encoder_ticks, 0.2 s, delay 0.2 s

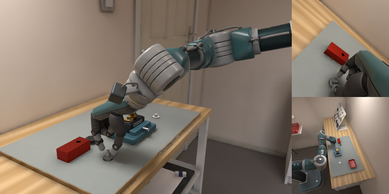R joints 75 4 -90 91 35 -89 90, 541 160 42, 5 0 -100, 100 -5 5, 8, tips 14 30 124, 16 63 126, 6 43 72, -10 41 65, -21 39 59. Torso joints 630. Base. Camera 240 559 318, 44 -85 -30, -88 -47 2
2900,2093,1023,3084,2446,1032,3077,8,14,30,124,16,63,126,6,43,72,-10,41,65,-21,39,59,630,0,0,2048

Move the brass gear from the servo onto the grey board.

2952,2154,1061,3155,2502,998,3052,8,14,30,124,16,63,126,6,43,74,-10,40,66,-21,39,60,630,0,0,2048
